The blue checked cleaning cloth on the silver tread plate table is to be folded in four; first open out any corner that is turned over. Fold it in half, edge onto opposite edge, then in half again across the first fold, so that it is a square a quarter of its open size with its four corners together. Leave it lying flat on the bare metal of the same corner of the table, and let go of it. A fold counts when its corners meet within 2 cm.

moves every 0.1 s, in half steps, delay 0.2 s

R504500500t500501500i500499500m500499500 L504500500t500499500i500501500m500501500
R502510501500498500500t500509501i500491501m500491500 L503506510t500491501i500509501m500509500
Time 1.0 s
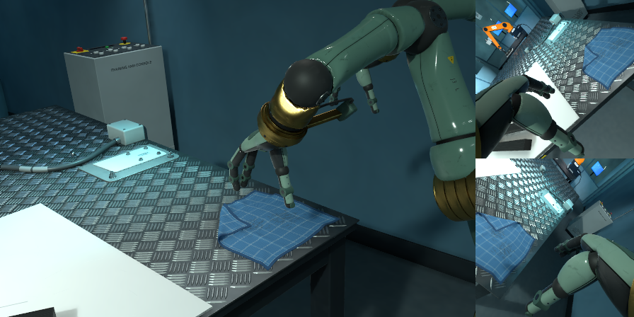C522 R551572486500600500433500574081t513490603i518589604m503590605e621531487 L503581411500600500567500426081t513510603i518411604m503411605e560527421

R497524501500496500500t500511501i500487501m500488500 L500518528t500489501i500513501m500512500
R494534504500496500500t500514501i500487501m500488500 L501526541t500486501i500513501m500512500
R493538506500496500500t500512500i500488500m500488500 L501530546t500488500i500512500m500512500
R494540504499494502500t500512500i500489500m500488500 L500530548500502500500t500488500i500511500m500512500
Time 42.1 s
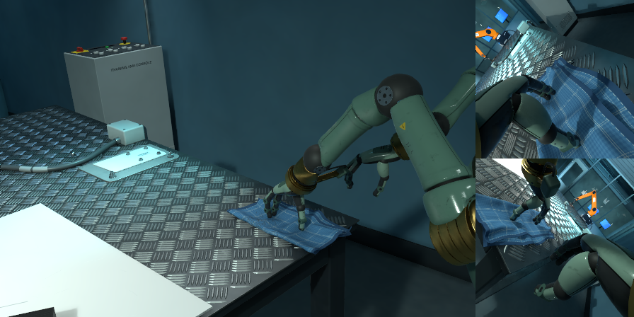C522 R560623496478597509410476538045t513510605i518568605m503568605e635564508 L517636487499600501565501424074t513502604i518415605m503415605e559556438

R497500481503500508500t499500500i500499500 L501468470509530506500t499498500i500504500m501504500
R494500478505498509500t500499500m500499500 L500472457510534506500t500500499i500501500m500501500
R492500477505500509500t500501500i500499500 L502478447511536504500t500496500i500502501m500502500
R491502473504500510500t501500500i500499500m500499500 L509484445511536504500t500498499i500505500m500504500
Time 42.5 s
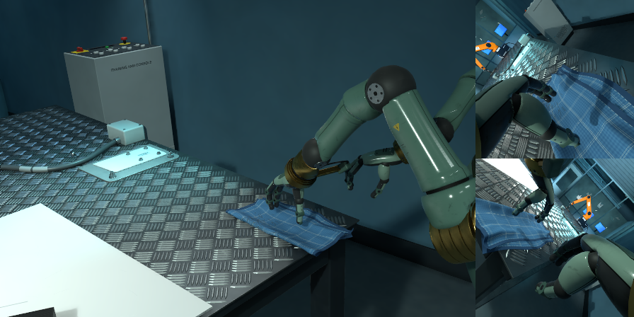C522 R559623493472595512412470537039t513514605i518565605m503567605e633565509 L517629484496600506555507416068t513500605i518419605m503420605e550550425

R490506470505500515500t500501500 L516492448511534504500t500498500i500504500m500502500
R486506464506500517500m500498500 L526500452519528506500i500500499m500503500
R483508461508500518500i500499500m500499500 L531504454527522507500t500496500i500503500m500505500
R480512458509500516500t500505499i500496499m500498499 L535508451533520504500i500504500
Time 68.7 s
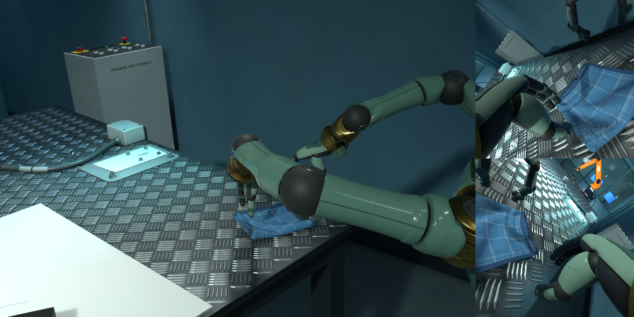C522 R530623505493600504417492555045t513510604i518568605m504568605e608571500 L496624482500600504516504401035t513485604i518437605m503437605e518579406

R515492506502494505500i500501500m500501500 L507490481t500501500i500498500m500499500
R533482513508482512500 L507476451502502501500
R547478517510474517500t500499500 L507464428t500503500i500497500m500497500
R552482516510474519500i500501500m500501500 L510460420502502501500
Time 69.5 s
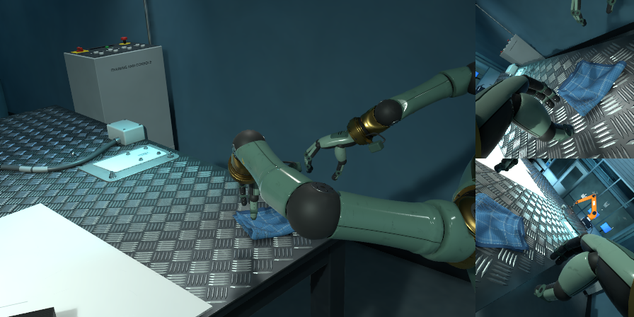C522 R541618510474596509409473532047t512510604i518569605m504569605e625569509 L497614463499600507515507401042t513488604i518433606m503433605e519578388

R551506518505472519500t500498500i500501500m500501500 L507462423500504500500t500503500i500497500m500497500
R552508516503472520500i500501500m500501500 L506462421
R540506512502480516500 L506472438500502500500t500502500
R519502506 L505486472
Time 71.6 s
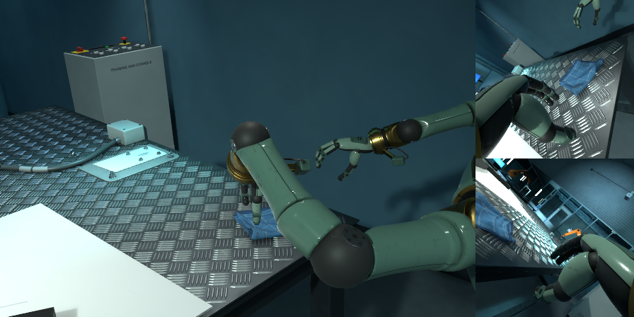C522 R545624523445583511419444516050t512508604i518570605m504570605e643592518 L498603441499600509513509401050t513492604i518430606m503429605e524583370

R452532533507524516500
R452536533507524516500e442578472
R453538531507522516500e441574465
R474526517504514510500
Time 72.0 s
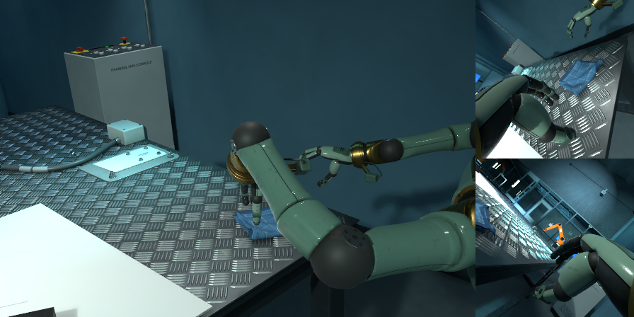C522 R534630530439576524429435528050t512508604i518570605m504570605e633606516 L498603440499600509513509401050t513492604i518430606m503429605e524583370

R494508504
R503500499
hold
R501496498
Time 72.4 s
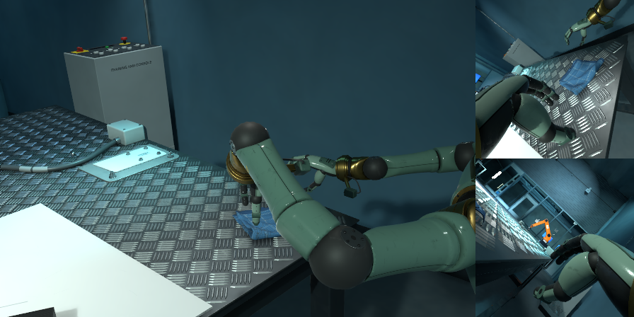C522 R528635535437571532437429533050t512508604i518570605m504570605e626616512 L498603441499600509512509401050t513492604i518430606m503429605e524583370

R499478493499490497500
R493460486497482492500
R488458476497478490500
R483464463497476492500
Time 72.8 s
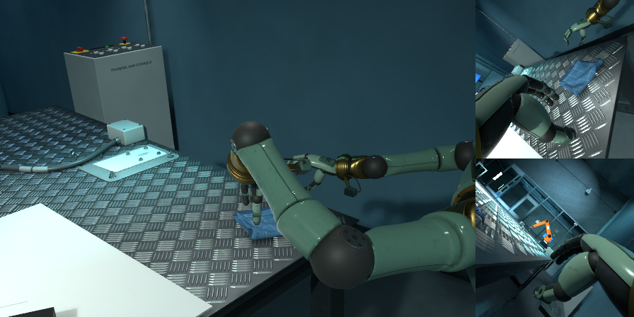C522 R527633534437571530436430531050t512508604i518570605m504570605e626614512 L498603441499600509512509401050t513492604i518430606m503429605e524583370

R470476441497476492500
R458484421497476490500
R452490410497474490500
R453496412497474492500
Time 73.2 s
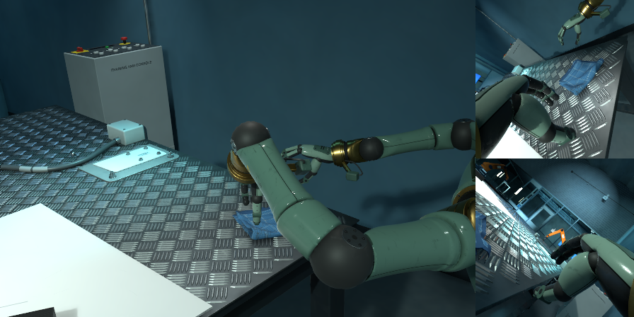C522 R521626523438577516426436519050t512508604i518570605m504570605e619599513 L498603441499600509512509401050t513492604i518430606m503429605e524583370

R465508436499478491500
R482518465499482491500
R495518485500488496500
R503518497
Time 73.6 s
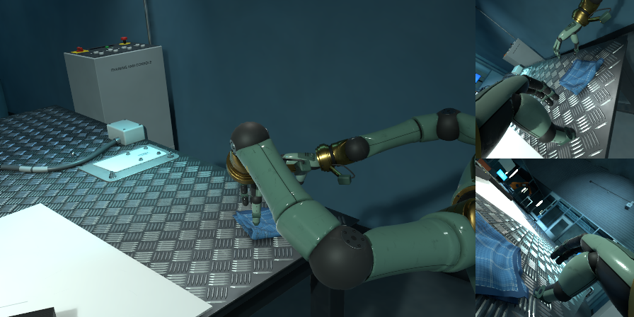C522 R511626507442581505419442506050t512508604i518570605m504570605e609593508 L498603440499600509513509401050t513492604i518430606m503429605e524583370

R506514502
R507508503
R506504500
R504500501
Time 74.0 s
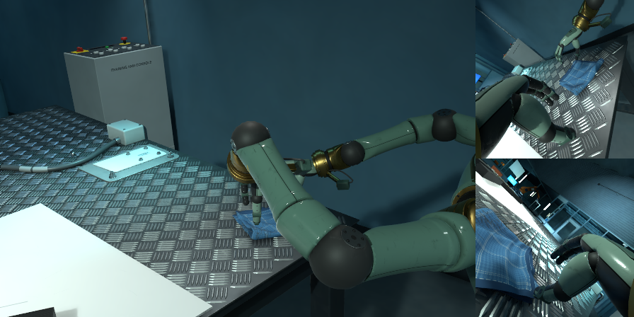C522 R511630506443582503418443503050t512508604i518570605m504570605e609594508 L498603441499600509512509401050t513492604i518430606m503429605e524583370

R505488504
R505480509
R502486522
R497498533
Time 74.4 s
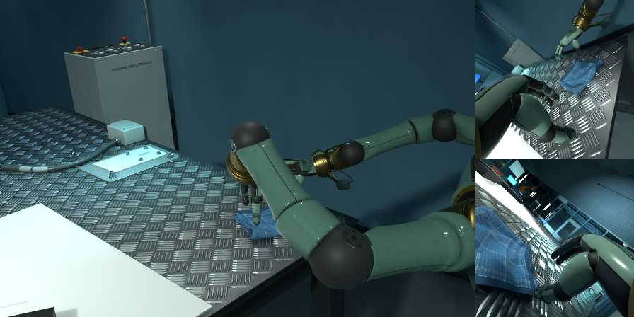C522 R511629507443582503418443503050t512508604i518570605m504570605e609593508 L498603441499600509512509401050t513492604i518430606m503429605e524583370

R496514531
R501522520
R503518508
hold
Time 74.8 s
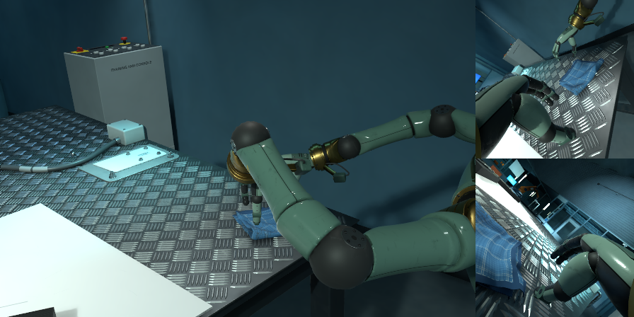C522 R510629513443582503418443503050t512508604i518570605m504570605e607592506 L498603441499600509513509401050t513492604i518430606m503429605e524583370

hold
hold
R504502489
R506506481
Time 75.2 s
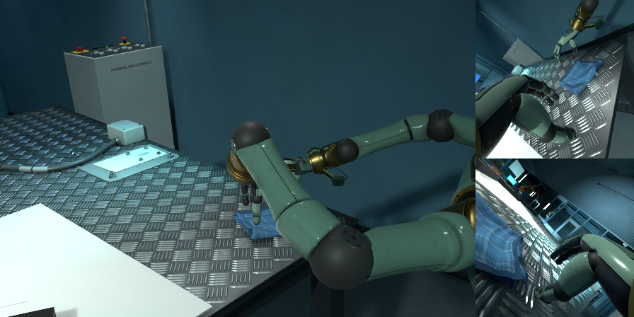C522 R510631514443582503418443503050t512508604i518570605m504570605e606593506 L498603441499600509512509401050t513492604i518430606m503429605e524583370

R506504481
R507500483
R506500485
R505500487
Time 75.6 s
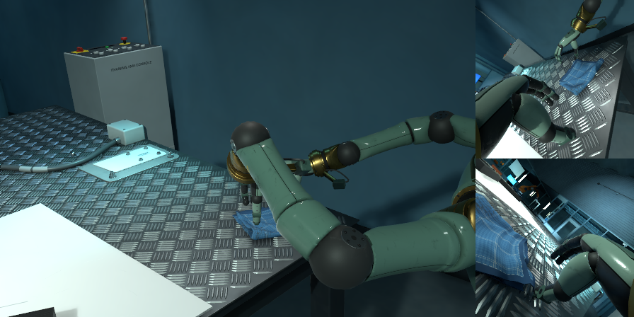C522 R510631511443582503418443503050t512508604i518570605m504570605e607595506 L498603441499600509512509401050t513492604i518430606m503429605e524583370

hold
R505500498
R505500509
R506498517
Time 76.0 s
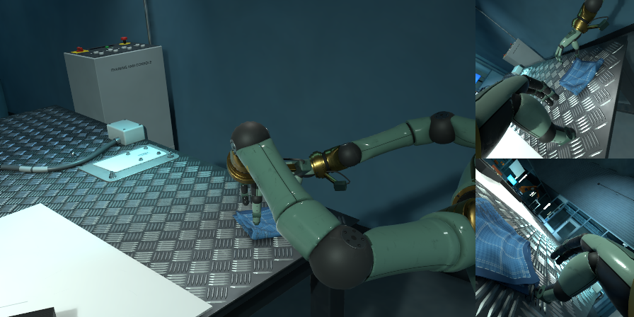C522 R510631510443582503418443503050t512508604i518570605m504570605e608595507 L498603441499600509512509401050t513492604i518430606m503429605e524583370

R510494523
R516492526
R512494518
hold
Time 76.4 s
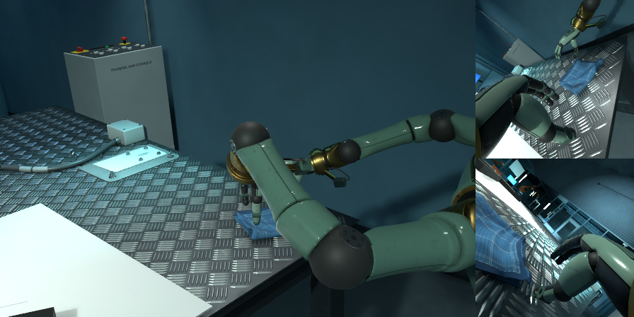C522 R511631515443582503418443503050t512508604i518570605m504570605e608593507 L498603441499600509512509401050t513492604i518430606m503429605e524583370

R505498498
hold
hold
R504486484
R505476472
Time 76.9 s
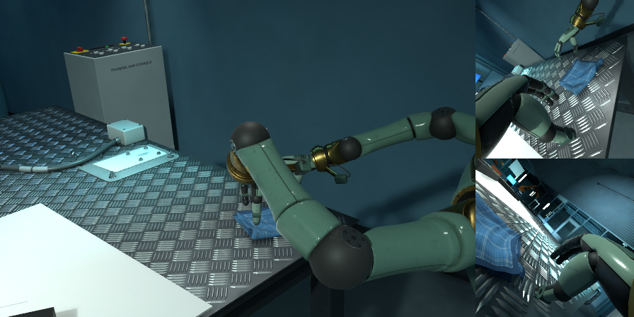C522 R512630516443582503418443503050t512508604i518570605m504570605e608593507 L498603440499600509512509401050t513492604i518430606m503429605e524583370

R504480458
R500492452
R501508466
R501518486
